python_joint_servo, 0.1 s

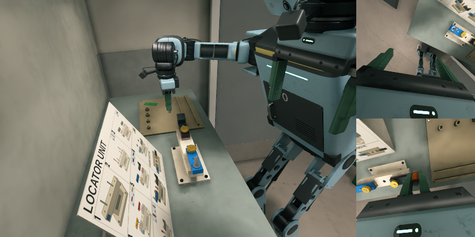R joints 114 40 -79 98 -88 102 70, 511 -203 1032, 0 -1 -100, -20 -98 1, 17. L joints 149 51 -89 97 118 -115 52, 432 292 1239, 0 0 -100, 0 -100 0, 110. Torso joints 433. Base. Camera 721 501 1407, -28 -81 -51, -93 36 -5
right.servo_j([1.998, 0.696, -1.375, 1.719, -1.535, 1.782, 1.225])
right.gripper.move(0.017)
left.servo_j([2.604, 0.887, -1.547, 1.686, 2.057, -2.011, 0.916])
left.gripper.move(0.110)
torso.move(0.433)
base.move(0.000, 0.000, 0.000)

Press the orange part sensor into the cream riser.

right.servo_j([2.005, 0.564, -1.374, 1.694, -1.530, 1.784, 1.338])
right.gripper.move(0.000)
